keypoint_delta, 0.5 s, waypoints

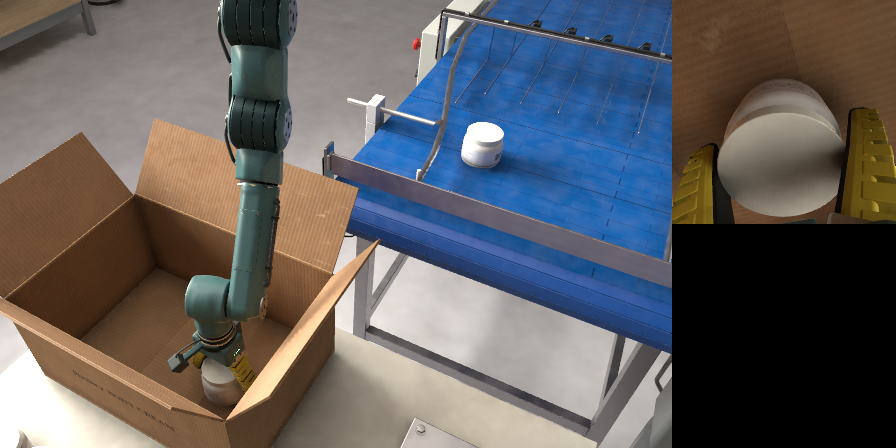R -205 969 619, 0 100 0, -86 0 51, 92. Base. Camera 1010, 0 68 74, 100 0 0

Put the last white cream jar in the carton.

R502312499505499499496499502
